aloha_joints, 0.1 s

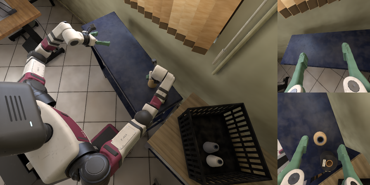R joints 61 5 45 -159 84 -27, 620 -32 1072, 28 23 -93, 66 -75 1, 86. L joints 22 63 104 -128 70 21, 535 356 1189, 76 1 -64, 1 -100 0, 100. Torso joints 909. Camera 240 -269 1915, 26 27 -93, 70 -71 -1
[0.390, 1.099, 1.821, -2.228, 1.224, 0.368, 1.00, 1.067, 0.090, 0.783, -2.776, 1.466, -0.474, 0.86, 0.909]

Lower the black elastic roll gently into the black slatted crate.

[0.392, 1.097, 1.821, -2.230, 1.226, 0.368, 1.00, 1.019, 0.151, 0.907, -2.764, 1.618, -0.473, 1.00, 0.909]
